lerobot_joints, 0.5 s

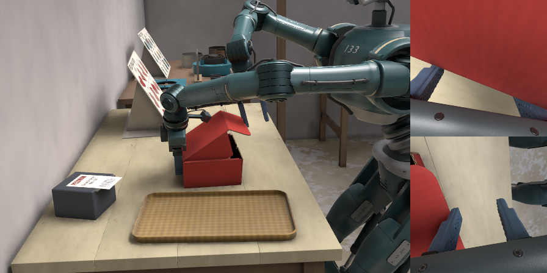R joints 115 22 -111 106 -57 78 -17, 358 -52 141, -23 -1 -97, -97 -1 23, 49. L joints 93 6 -111 51 -58 63 36, 591 -8 48, 0 -34 -94, 0 94 -34, 90. Torso joints 326. Base. Camera 579 1367 538, -5 -95 -30, -100 6 -4
{"right_j1.pos": 114.9, "right_j2.pos": 22.2, "right_j3.pos": -110.9, "right_j4.pos": 105.7, "right_j5.pos": -56.7, "right_j6.pos": 78.0, "right_j7.pos": -17.4, "right_grip.pos": 45, "left_j1.pos": 93.1, "left_j2.pos": 6.1, "left_j3.pos": -111.3, "left_j4.pos": 50.6, "left_j5.pos": -57.7, "left_j6.pos": 63.2, "left_j7.pos": 36.2, "left_grip.pos": 81, "t1.pos": 326.0, "forward.pos": 0.0, "left.pos": 0.0, "turn_left.pos": 0.0}

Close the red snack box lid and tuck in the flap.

{"right_j1.pos": 114.8, "right_j2.pos": 22.0, "right_j3.pos": -112.1, "right_j4.pos": 106.6, "right_j5.pos": -60.5, "right_j6.pos": 75.3, "right_j7.pos": -16.0, "right_grip.pos": 46, "left_j1.pos": 93.1, "left_j2.pos": 6.2, "left_j3.pos": -111.2, "left_j4.pos": 50.9, "left_j5.pos": -57.6, "left_j6.pos": 63.3, "left_j7.pos": 36.1, "left_grip.pos": 82, "t1.pos": 325.9, "forward.pos": 0.1, "left.pos": 0.0, "turn_left.pos": 0.0}
